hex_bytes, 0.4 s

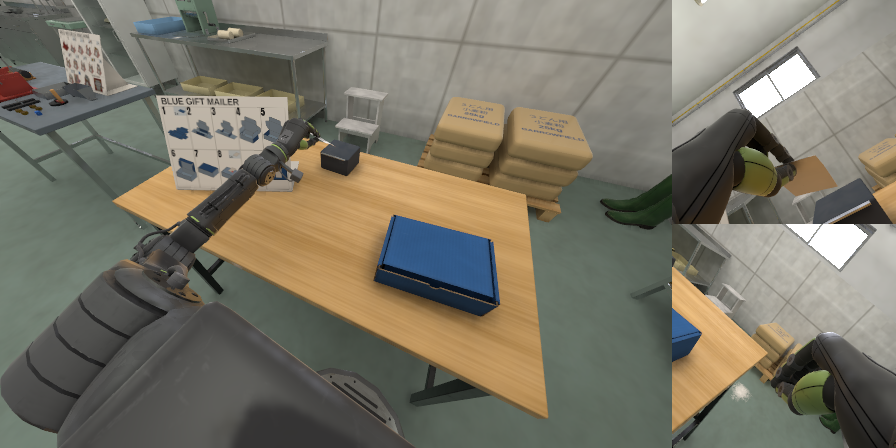R 528 320 103, 6 86 50, 11 -50 86, 0, tips 14 49 122, 22 52 125, 4 50 124, -13 51 122, -28 53 109. L -60 346 660, 51 47 73, -25 88 -39, 0, tips 15 -40 124, 17 -50 125, 6 -45 63, -10 -43 55, -22 -42 51. Base. Head 31 49. Camera 536, 0 75 66, 100 0 0

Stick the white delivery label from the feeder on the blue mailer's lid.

7EC7E27F27F8805804FEB8008008008008008008008008008008008008008008008237EF7E28047FC808FFF8008008008008008008008008008008008008008008006AA44F988800800
